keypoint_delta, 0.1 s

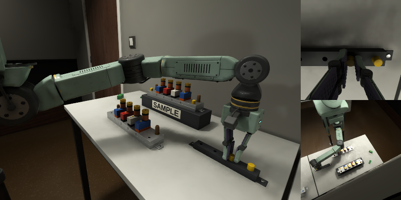R 247 285 365, 0 100 0, 65 0 -76, 13. Base. Camera 1175, 0 32 95, 100 -1 0

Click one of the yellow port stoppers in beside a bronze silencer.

R500489501504500496496500506 B500500500
